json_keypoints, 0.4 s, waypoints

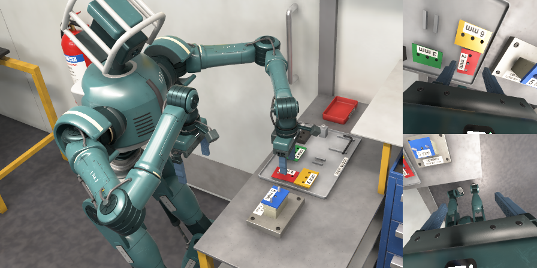R 329 -127 258, 0 0 -100, 0 -100 0, 110. L 465 169 67, 0 0 -100, 4 -100 0, 62. Base. Camera 936 -938 1117, -46 65 -60, 86 49 -12
{"right": {"points": [328.7, -127.2, 378.0, 328.7, -61.9, 258.1, 328.6, -191.9, 257.8]}, "left": {"points": [464.4, 169.5, 187.1, 466.4, 128.6, 67.1, 462.8, 210.4, 67.1]}, "base": [0.0, 0.0, 0.000]}

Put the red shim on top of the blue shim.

{"right": {"points": [328.6, -127.2, 378.0, 328.6, -61.9, 258.2, 328.5, -191.9, 257.9]}, "left": {"points": [464.6, 172.3, 184.5, 465.2, 131.5, 64.5, 464.3, 213.3, 64.5]}, "base": [-0.1, 0.1, 0.000]}
